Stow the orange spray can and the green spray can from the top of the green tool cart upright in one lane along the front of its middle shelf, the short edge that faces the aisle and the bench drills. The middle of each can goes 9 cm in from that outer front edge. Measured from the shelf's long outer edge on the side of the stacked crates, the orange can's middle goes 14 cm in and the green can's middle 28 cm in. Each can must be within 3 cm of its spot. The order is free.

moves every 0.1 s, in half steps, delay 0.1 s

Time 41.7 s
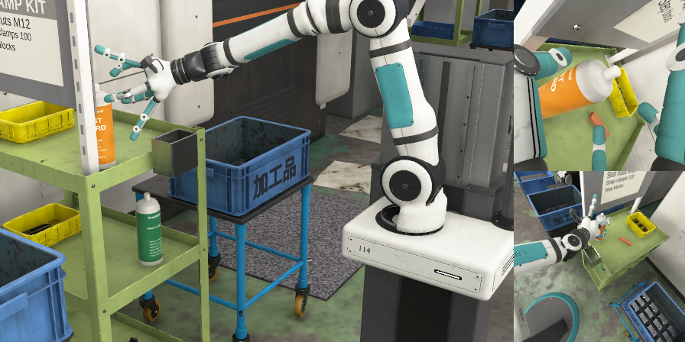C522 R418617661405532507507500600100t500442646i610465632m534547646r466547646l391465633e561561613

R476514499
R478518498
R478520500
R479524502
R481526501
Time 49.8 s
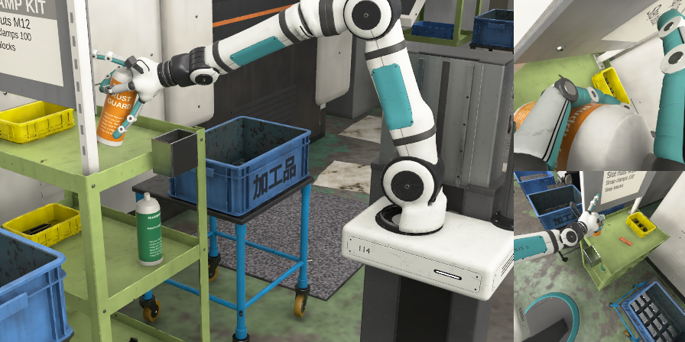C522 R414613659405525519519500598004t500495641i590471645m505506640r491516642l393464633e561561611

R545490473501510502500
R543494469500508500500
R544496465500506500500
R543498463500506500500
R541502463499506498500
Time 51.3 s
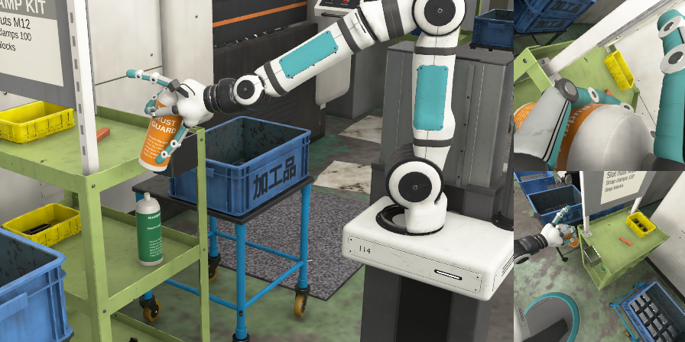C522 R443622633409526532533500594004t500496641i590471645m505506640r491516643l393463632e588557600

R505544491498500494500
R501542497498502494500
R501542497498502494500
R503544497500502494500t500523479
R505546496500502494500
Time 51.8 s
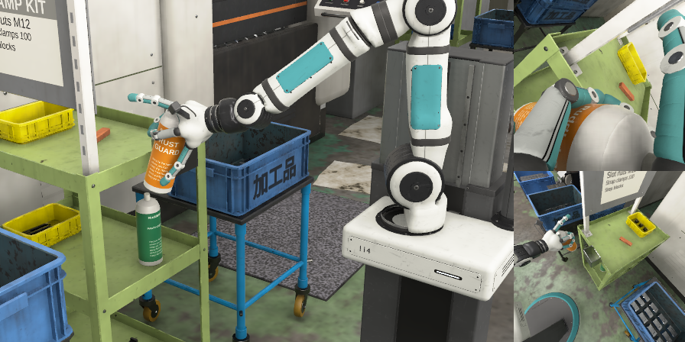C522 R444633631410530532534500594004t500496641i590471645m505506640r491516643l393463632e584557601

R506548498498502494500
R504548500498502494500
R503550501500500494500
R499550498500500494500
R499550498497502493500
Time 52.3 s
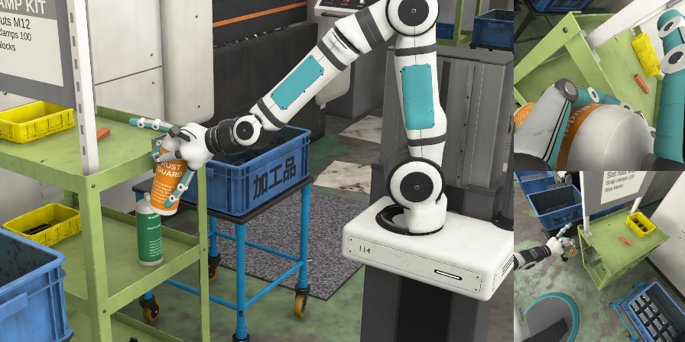C522 R445647630412534533535499594004t500496640i590471645m505506640r491516643l393463632e575557602

R500548500497502493500
R501548502500502494500m497491494r504486494
R501546502500502494500
R500546500497502493500
R501548497497504493500
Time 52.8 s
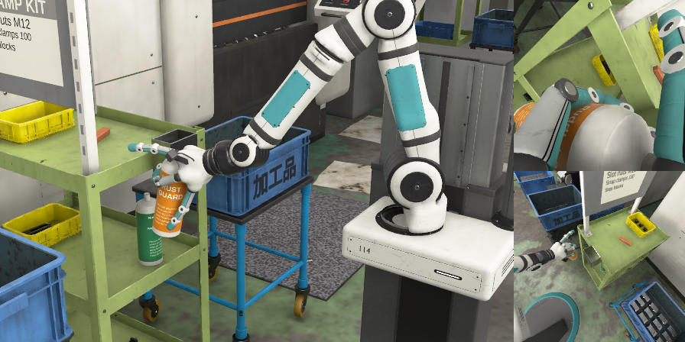C522 R444661631415540534537498593004t500496640i590471645m505506640r491516643l393464632e564559603

R502550499498504494500
R503550503498502494500
R502550506500502494500
R502548504499504492500
R499546503497504493500
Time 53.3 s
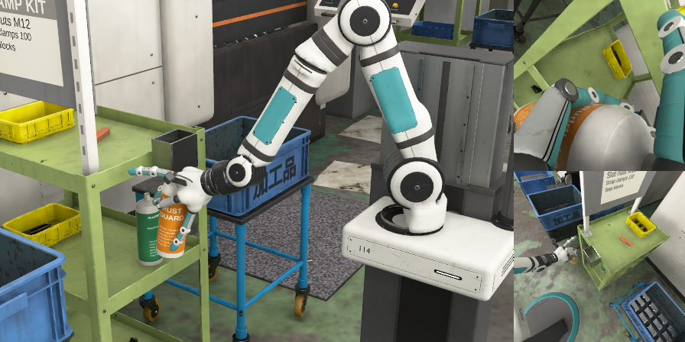C522 R445677631419545536539497592004t500496640i590471645m505506640r491516643l393464632e551564604

R499544503498504494500
R498544505498504494500
R498542505498504494500
R494538511500504494500
R485536517500504494500t500524478
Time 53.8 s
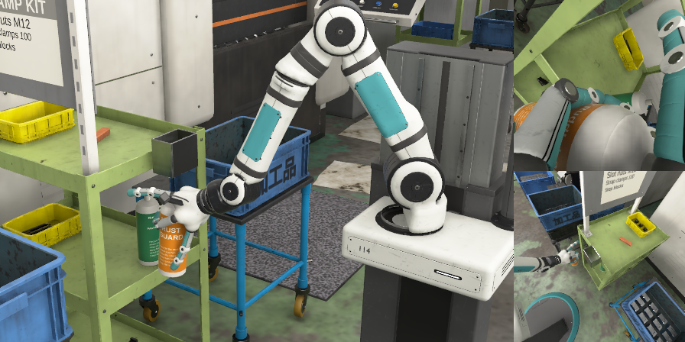C522 R444689633422550538543497590004t500496640i590471645m505506640r492516643l393464632e540569605

R480532519498504494500
R479524517498504496500
R483516516501504497500
R486510512
R490504508499502498500
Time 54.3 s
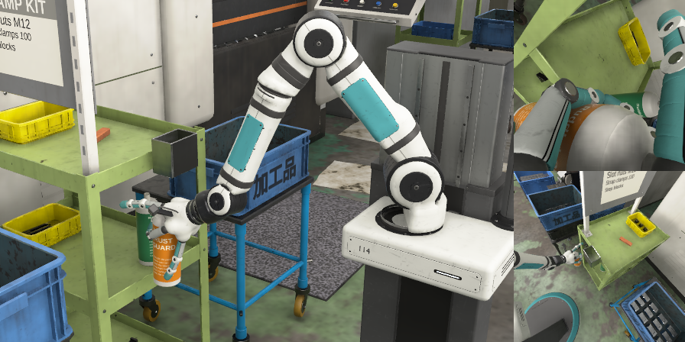C522 R438697637426553541546495589004t500496640i590471645m505506640r492516643l393464632e532575607

R497498503
R503498501
hold
hold
R499496503499500498500
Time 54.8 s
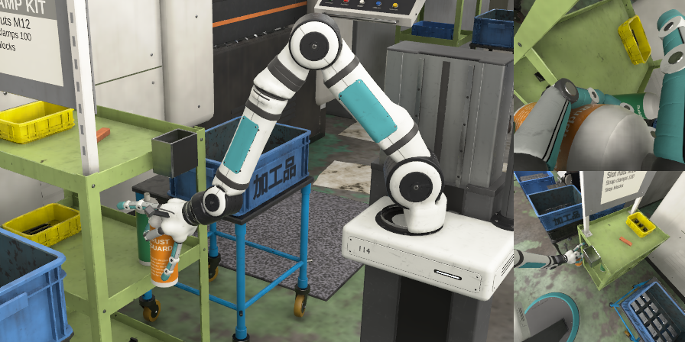C522 R437698638426553542547495588004t500496640i590471645m505506640r492516643l393464632e531575607

R496498506
R491498510
R488498512499502498500
R483498516
R479500517498502496500
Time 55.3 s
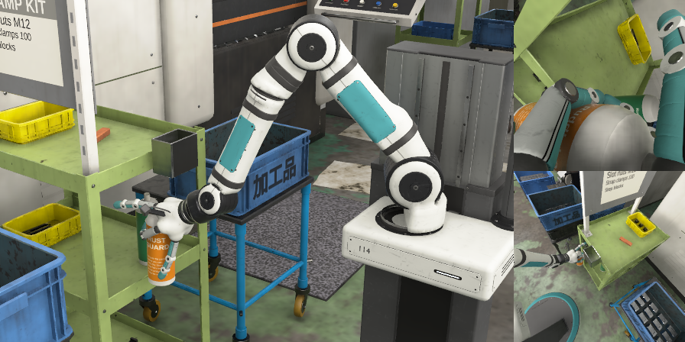C522 R434698641427554542547495588004t500496640i590471645m505506640r492516643l393464632e530576608

R478498520
R480498519501502497500
R480498519501502497500
R477498518499502498500
R477500518
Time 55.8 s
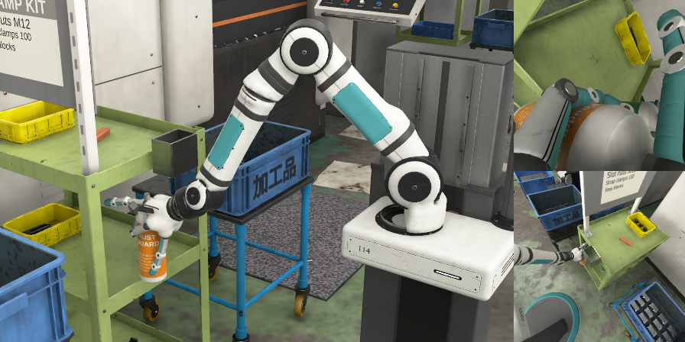C522 R428699646429555543549494587004t500496640i590471645m505506640r492516643l393464632e527579610

R475500519499502498500
R475498519m497491495r504487494
R477498518499502498500
R477496518
R477494518500502500500
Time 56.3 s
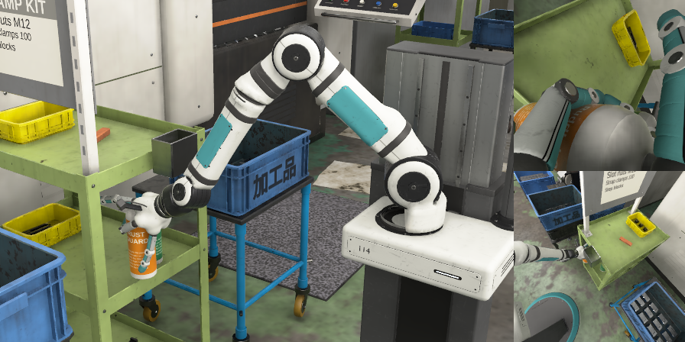C522 R420700652430556545550494586004t500496640i590471645m505506640r492516643l393464632e523583613

R478498520
R476498521
R475498519
R477500518500502500500
R479500517
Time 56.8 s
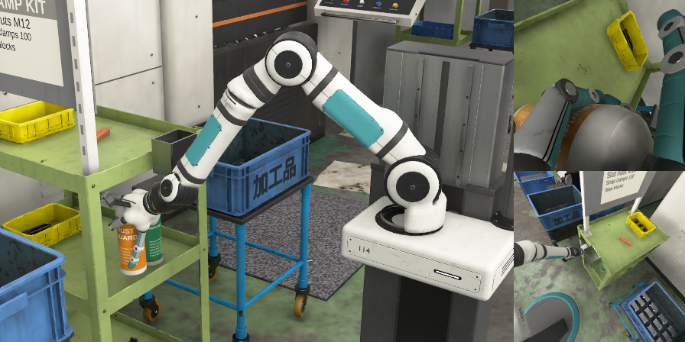C522 R413700658431556546551494586004t500496640i590471645m505506640r492516643l392464632e520587615

R479500517
R477500518
R477502518
R479506517497502499500
R481508517
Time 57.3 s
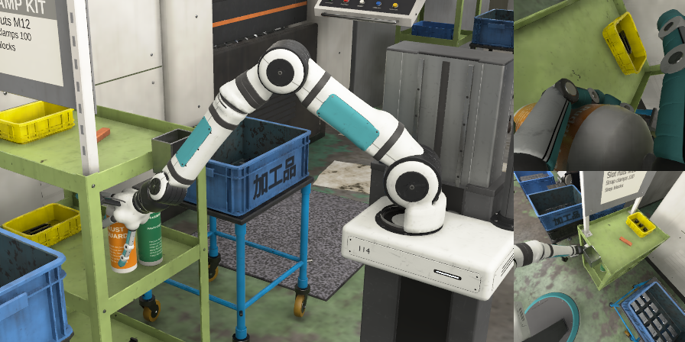C522 R407702662431556546552494585004t500496640i590471645m505506641r492516643l392464632e517591617

R484516513500502500500
R484520509
R487520505
R492520506
R495520504
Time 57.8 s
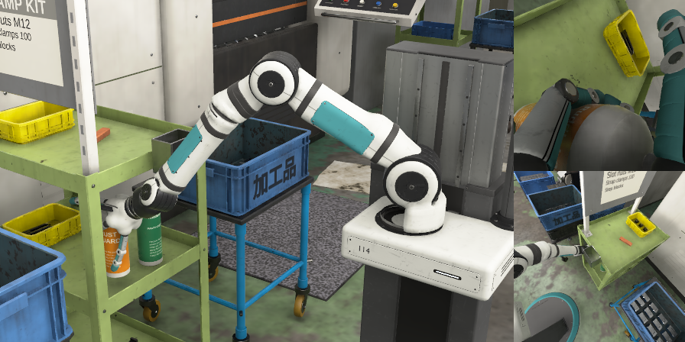C522 R402707665432556547553494585004t500496640i590471645m505506641r492516643l392464632e513597619

R497518503
R499512503
R501508502
R500502500
hold
